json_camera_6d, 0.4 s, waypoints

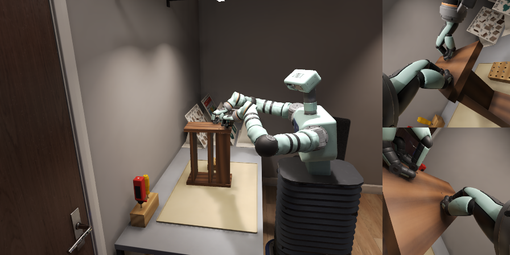R 136 -13 1597, -28 94 18, -90 -19 -38, 0, tips 29 59 82, 17 36 53, 4 34 54. L 184 14 1499, -21 84 49, 73 47 -50, 0, tips 29 -56 85, 17 -35 53, 5 -33 53. Base. Camera 821, -4 -95 -31
{"right": {"position": [0.136, -0.013, 1.597], "rotation": [0.326, 0.273, -0.905, -0.904, -0.190, -0.383], "gripper": 0.000, "thumb": [0.029, 0.059, 0.082], "index": [0.017, 0.036, 0.053], "middle": [0.004, 0.034, 0.054]}, "left": {"position": [0.184, 0.014, 1.499], "rotation": [0.654, -0.254, 0.713, 0.726, 0.475, -0.498], "gripper": 0.000, "thumb": [0.029, -0.056, 0.085], "index": [0.017, -0.035, 0.053], "middle": [0.005, -0.033, 0.053]}, "base": [0.000, 0.000, 0.000]}

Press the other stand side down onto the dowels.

{"right": {"position": [0.131, 0.007, 1.602], "rotation": [0.324, 0.281, -0.903, -0.907, -0.179, -0.381], "gripper": 0.000, "thumb": [0.028, 0.053, 0.087], "index": [0.017, 0.036, 0.054], "middle": [0.004, 0.034, 0.054]}, "left": {"position": [0.180, 0.030, 1.505], "rotation": [0.654, -0.253, 0.713, 0.727, 0.471, -0.499], "gripper": 0.000, "thumb": [0.029, -0.054, 0.085], "index": [0.017, -0.035, 0.054], "middle": [0.005, -0.034, 0.053]}, "base": [0.000, 0.000, 0.000]}
